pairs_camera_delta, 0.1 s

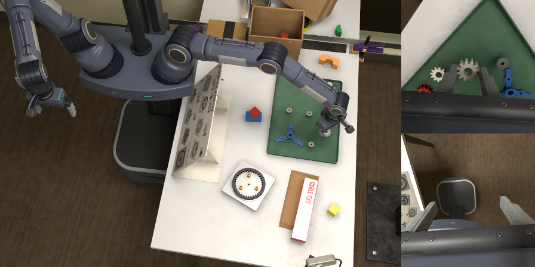R -484 -76 1570, 4 44 90, -99 -10 9, 110. L 511 -13 1907, 4 44 90, -86 48 -20, 39. Base. Camera 1792, -4 -44 -90

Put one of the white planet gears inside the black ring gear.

R: position x=+0 y=+0 z=+0 rotation rx=-0.1 ry=+0.1 rz=+0.0 | L: position x=-30 y=+8 z=-34 rotation rx=+0.2 ry=+0.0 rz=+0.5 grip=-10
